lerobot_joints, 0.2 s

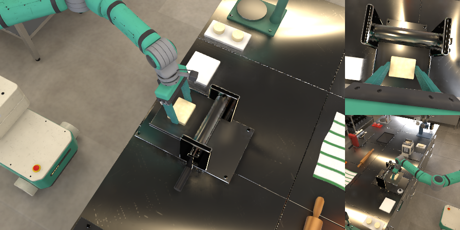R joints -53 93 88 75 -87 -78 -22, 795 219 142, 26 0 -97, 0 -100 0, 87. Camera 1049 -309 1188, -23 42 -88, 88 48 0
{"j1.pos": -53.4, "j2.pos": 93.5, "j3.pos": 88.5, "j4.pos": 75.0, "j5.pos": -87.5, "j6.pos": -78.2, "j7.pos": -21.9, "grip.pos": 68}

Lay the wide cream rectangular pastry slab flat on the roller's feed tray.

{"j1.pos": -53.5, "j2.pos": 93.4, "j3.pos": 88.5, "j4.pos": 75.0, "j5.pos": -87.4, "j6.pos": -78.1, "j7.pos": -21.9, "grip.pos": 86}
